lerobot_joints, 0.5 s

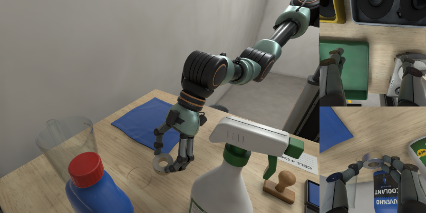R joints 55 14 51 4 -80 -81, 751 -400 64, 42 -14 -90, 31 95 0, 42, tips 0 -30 145, 12 30 147, -12 27 147. L joints 57 0 59 0 -115 90, 656 237 89, 0 0 -100, 0 -100 0, 126, tips 0 75 145, 12 -74 147, -12 -74 147. Torso joints 720. Camera 981 -242 395, -67 -51 -53, -60 80 -1
{"right_j1.pos": 55.2, "right_j2.pos": 13.8, "right_j3.pos": 50.5, "right_j4.pos": 4.1, "right_j5.pos": -80.4, "right_j6.pos": -81.4, "right_grip.pos": 33, "right_thumb_x.pos": 0.0, "right_thumb_y.pos": -30.5, "right_thumb_z.pos": 144.8, "right_index_x.pos": 11.5, "right_index_y.pos": 30.0, "right_index_z.pos": 146.8, "right_middle_x.pos": -11.5, "right_middle_y.pos": 27.5, "right_middle_z.pos": 146.6, "left_j1.pos": 56.6, "left_j2.pos": 0.0, "left_j3.pos": 58.7, "left_j4.pos": 0.0, "left_j5.pos": -115.2, "left_j6.pos": 90.0, "left_grip.pos": 100, "left_thumb_x.pos": 0.0, "left_thumb_y.pos": 75.2, "left_thumb_z.pos": 145.4, "left_index_x.pos": 11.5, "left_index_y.pos": -74.1, "left_index_z.pos": 146.5, "left_middle_x.pos": -11.5, "left_middle_y.pos": -74.1, "left_middle_z.pos": 146.5, "t1.pos": 720.5}

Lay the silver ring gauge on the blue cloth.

{"right_j1.pos": 55.5, "right_j2.pos": 13.8, "right_j3.pos": 50.3, "right_j4.pos": 4.0, "right_j5.pos": -80.5, "right_j6.pos": -81.4, "right_grip.pos": 22, "right_thumb_x.pos": 0.0, "right_thumb_y.pos": -6.2, "right_thumb_z.pos": 136.4, "right_index_x.pos": 11.5, "right_index_y.pos": 5.0, "right_index_z.pos": 139.4, "right_middle_x.pos": -11.5, "right_middle_y.pos": 9.5, "right_middle_z.pos": 141.7, "left_j1.pos": 56.6, "left_j2.pos": 0.0, "left_j3.pos": 58.8, "left_j4.pos": 0.0, "left_j5.pos": -115.2, "left_j6.pos": 90.0, "left_grip.pos": 100, "left_thumb_x.pos": 0.0, "left_thumb_y.pos": 75.2, "left_thumb_z.pos": 145.4, "left_index_x.pos": 11.5, "left_index_y.pos": -74.1, "left_index_z.pos": 146.5, "left_middle_x.pos": -11.5, "left_middle_y.pos": -74.1, "left_middle_z.pos": 146.5, "t1.pos": 720.6}
